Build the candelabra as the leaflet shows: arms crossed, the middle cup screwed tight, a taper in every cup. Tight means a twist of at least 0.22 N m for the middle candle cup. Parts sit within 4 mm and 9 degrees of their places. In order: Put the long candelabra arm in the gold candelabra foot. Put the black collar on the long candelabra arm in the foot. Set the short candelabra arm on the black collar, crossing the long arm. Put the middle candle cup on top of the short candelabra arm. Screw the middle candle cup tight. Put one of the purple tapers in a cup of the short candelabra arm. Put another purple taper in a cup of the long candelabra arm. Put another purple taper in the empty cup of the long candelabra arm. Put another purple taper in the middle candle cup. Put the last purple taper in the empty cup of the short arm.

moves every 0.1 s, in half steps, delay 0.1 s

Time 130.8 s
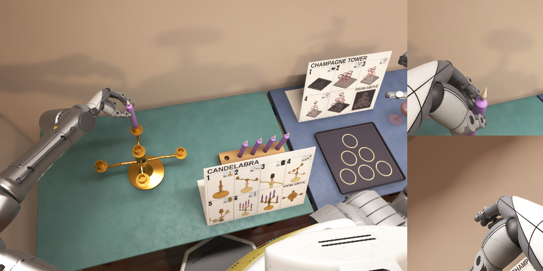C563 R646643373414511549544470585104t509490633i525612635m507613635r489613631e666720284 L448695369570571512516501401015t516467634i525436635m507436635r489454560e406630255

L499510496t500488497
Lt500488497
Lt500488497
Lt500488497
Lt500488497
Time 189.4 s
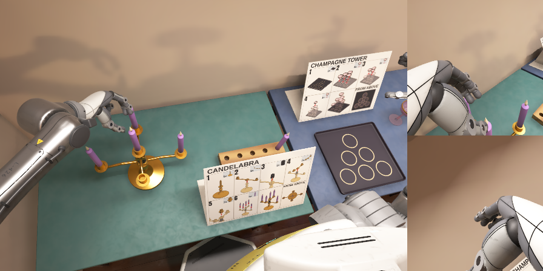C563 R645643373414512549544470584104t509490633i525612635m507613635r489613631e666720284 L455669348546589497487503401040t514477635i525421636m507422635r489457571e404619241

L594444535498510498500
L596454534498510498500e530472571
L600462534499508496500e534472572
L602468535501508496500e538476572
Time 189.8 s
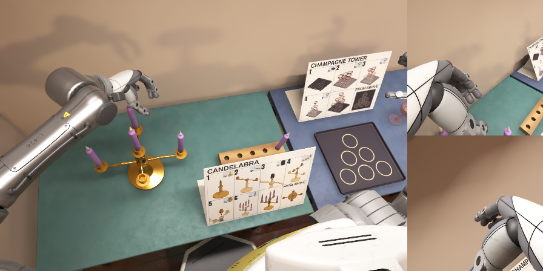C563 R646643373414512549544470585104t509490633i525612635m507613635r489613631e666720284 L475658356547588492480502402040t514477635i525421636m507422635r489457571e411613256

L604476535501508496500
L604484535500508498500
L604494533498508498500
L604502533499508496500e552496576
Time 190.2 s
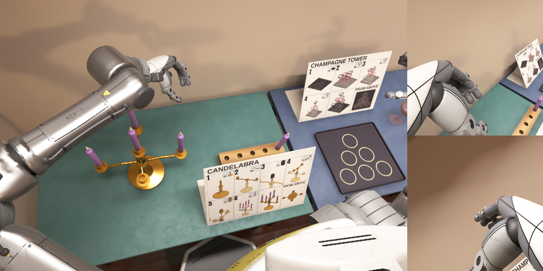C563 R646643373414512549544470585104t509490633i525612635m507613635r489613631e667720284 L497654364548587488474501403040t514477635i525421636m507422635r489457571e420610271

L605508531501508496500e556498575
L605516531501508496500e560500573
L605524529501508496500
L603530527501508496500
